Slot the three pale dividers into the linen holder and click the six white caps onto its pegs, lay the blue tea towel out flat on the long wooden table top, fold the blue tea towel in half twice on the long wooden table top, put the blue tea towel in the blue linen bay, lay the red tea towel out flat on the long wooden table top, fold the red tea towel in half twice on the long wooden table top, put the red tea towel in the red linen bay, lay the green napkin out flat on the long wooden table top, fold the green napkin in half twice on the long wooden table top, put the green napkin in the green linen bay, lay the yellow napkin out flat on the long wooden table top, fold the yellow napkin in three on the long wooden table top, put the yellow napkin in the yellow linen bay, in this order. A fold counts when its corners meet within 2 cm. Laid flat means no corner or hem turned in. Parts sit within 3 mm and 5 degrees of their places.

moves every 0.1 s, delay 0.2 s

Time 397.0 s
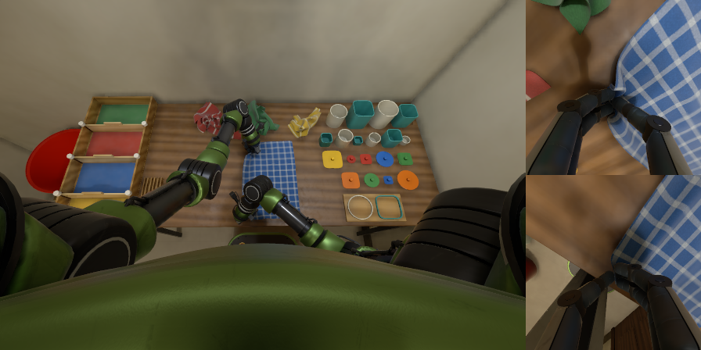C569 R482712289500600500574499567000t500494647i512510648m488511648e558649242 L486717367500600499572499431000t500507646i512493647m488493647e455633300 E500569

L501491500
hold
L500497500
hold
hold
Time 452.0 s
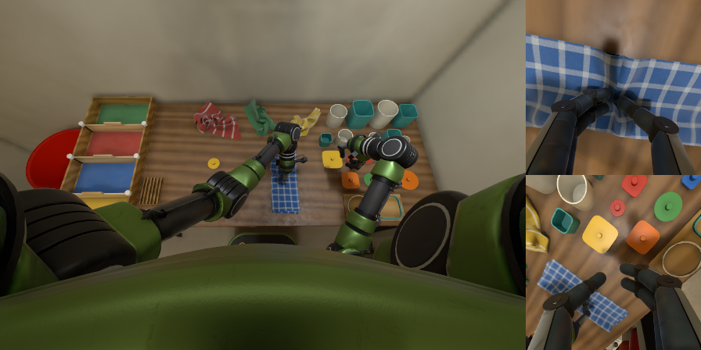C569 R578677335500599514566510426018t500481646i512517647m488517646e549649242 L522718338500600500506500400007t500513646i512489647m488488647e472635289 E500569

Lt500498499i500507499m500506499
Li500508499m500507499
Lm500508499
Li500506499m500508499
Li500504498m500506498
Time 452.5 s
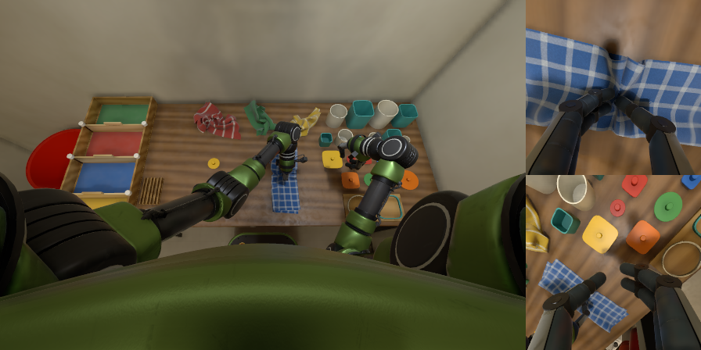C569 R578677335500599514566510426018t500481646i512517647m488517646e550649242 L522718338500600500506500400002t500512646i512494648m488491648e472635289 E500569

Lt500493497i500506497m500506497
Lt500491496i500508496m500507496
Lt500491497i500507497
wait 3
Lt500494498i500505498m500503499
L499500499t500506500i500491500m500490501
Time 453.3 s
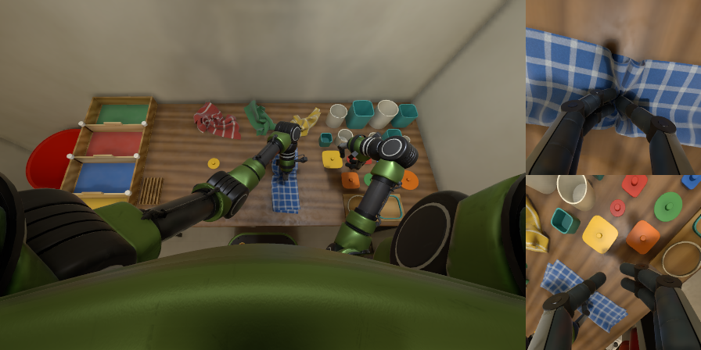C569 R578677335500599514566510426018t500481646i512517647m488517646e549649242 L522717338500600500506500400000t500511646i512496648m488495647e472635289 E500569

Lt500522500i500477500m500479501
Lt500528500i500465499m500473500
Lt500524499i500470499m500472499
Lt500517499i500476498m500479499
Lt500507499i500489499m500489499
Lt500502500i500497500m500494500
